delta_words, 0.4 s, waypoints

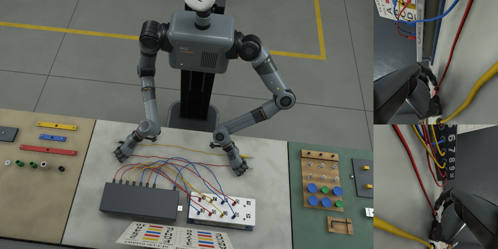R -316 1388 503, -72 69 6, -27 -19 -94, 12, tips 17 26 107, 26 66 109, 6 44 75, -13 41 67. L 329 1388 431, 71 70 -11, -4 20 98, 11, tips 16 -27 107, 26 -66 109, 6 -44 75, -13 -41 67. Base. Camera 1394, 2 90 44, 100 -3 0

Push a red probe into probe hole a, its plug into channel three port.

R right 0 close 9t501505500i500491499m500500500r500500500 L down 1 close 9t501495500i500509500m500500499r500500499
